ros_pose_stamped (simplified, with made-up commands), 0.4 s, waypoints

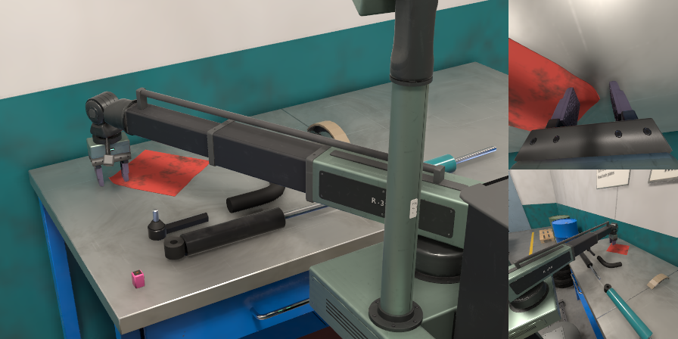R 815 377 914, 0 0 -100, 12 99 0, 50. Base. Camera -862 843 1807, 79 -41 -46, -47 -88 -3
pose: {position: {x: 0.8148, y: 0.3767, z: 0.9137}, orientation: {x: 0.062, y: 0.998, z: -0.001, w: 0.001}}
gripper: {position: 0.0503}
base: {forward: 0.0000, left: 0.0000, turn_left: 0.000}

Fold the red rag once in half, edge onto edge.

pose: {position: {x: 0.8151, y: 0.3769, z: 0.9133}, orientation: {x: 0.060, y: 0.998, z: -0.002, w: -0.002}}
gripper: {position: 0.0432}
